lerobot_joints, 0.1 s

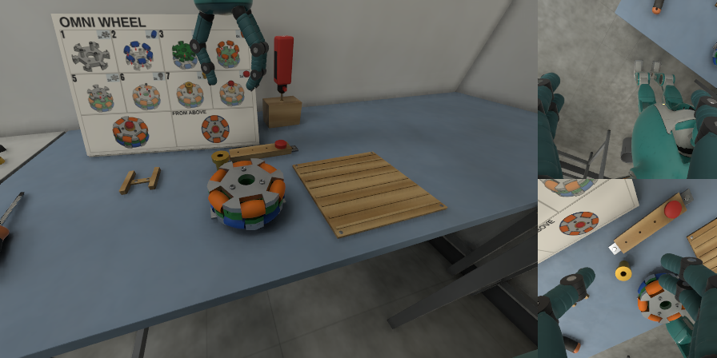R joints 84 71 -71 99 -85 87 19, 477 -278 173, 0 0 -100, -89 -46 0, 66, tips 0 -42 146, 12 41 147, -12 40 147. L joints 127 79 -78 102 -54 109 -33, 362 239 451, 0 0 -100, 0 -100 0, 126, tips 0 75 145, 12 -74 147, -12 -74 147. Torso joints 483. Base. Head -46 41. Camera 167 -60 247, 53 -54 -65, -71 -70 0
{"right_j1.pos": 84.1, "right_j2.pos": 70.6, "right_j3.pos": -70.9, "right_j4.pos": 98.7, "right_j5.pos": -85.3, "right_j6.pos": 86.8, "right_j7.pos": 19.0, "right_grip.pos": 52, "right_thumb_x.pos": 0.0, "right_thumb_y.pos": -42.1, "right_thumb_z.pos": 145.7, "right_index_x.pos": 11.5, "right_index_y.pos": 41.1, "right_index_z.pos": 146.8, "right_middle_x.pos": -11.5, "right_middle_y.pos": 40.4, "right_middle_z.pos": 146.8, "left_j1.pos": 127.5, "left_j2.pos": 78.7, "left_j3.pos": -78.4, "left_j4.pos": 102.0, "left_j5.pos": -53.9, "left_j6.pos": 108.7, "left_j7.pos": -33.3, "left_grip.pos": 100, "left_thumb_x.pos": 0.0, "left_thumb_y.pos": 75.1, "left_thumb_z.pos": 145.4, "left_index_x.pos": 11.5, "left_index_y.pos": -74.1, "left_index_z.pos": 146.5, "left_middle_x.pos": -11.5, "left_middle_y.pos": -74.1, "left_middle_z.pos": 146.5, "t1.pos": 482.6, "forward.pos": 0.0, "left.pos": 0.0, "turn_left.pos": 0.0, "pan.pos": -45.5, "tilt.pos": 40.7}

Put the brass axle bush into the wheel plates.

{"right_j1.pos": 82.1, "right_j2.pos": 65.8, "right_j3.pos": -72.0, "right_j4.pos": 102.2, "right_j5.pos": -88.6, "right_j6.pos": 84.1, "right_j7.pos": 15.1, "right_grip.pos": 53, "right_thumb_x.pos": 0.0, "right_thumb_y.pos": -42.1, "right_thumb_z.pos": 145.8, "right_index_x.pos": 11.5, "right_index_y.pos": 41.4, "right_index_z.pos": 146.9, "right_middle_x.pos": -11.5, "right_middle_y.pos": 40.8, "right_middle_z.pos": 146.9, "left_j1.pos": 127.5, "left_j2.pos": 78.6, "left_j3.pos": -78.4, "left_j4.pos": 102.0, "left_j5.pos": -53.9, "left_j6.pos": 108.7, "left_j7.pos": -33.2, "left_grip.pos": 100, "left_thumb_x.pos": 0.0, "left_thumb_y.pos": 75.1, "left_thumb_z.pos": 145.4, "left_index_x.pos": 11.5, "left_index_y.pos": -74.1, "left_index_z.pos": 146.5, "left_middle_x.pos": -11.5, "left_middle_y.pos": -74.1, "left_middle_z.pos": 146.5, "t1.pos": 482.6, "forward.pos": -0.1, "left.pos": 0.1, "turn_left.pos": 0.0, "pan.pos": -45.5, "tilt.pos": 40.6}
